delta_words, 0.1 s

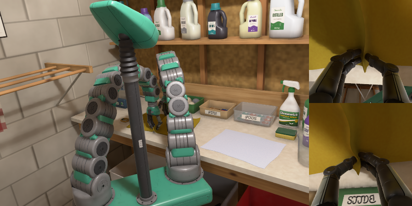R 33 682 1630, -1 100 2, -78 -2 62, 1, tips 0 -16 145, 12 2 146, -12 4 146. L -66 681 1454, -1 100 1, 78 2 -62, 5, tips 0 18 145, 12 -5 147, -12 -3 147. Camera 701, -3 34 94, 99 10 0

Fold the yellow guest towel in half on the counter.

R down 3 near 1 tipaway 0 close 1t500533480i500477486m500477486 L right 1 down 4 near 1 tipaway 0 close 5t500488496i500508496m500510495
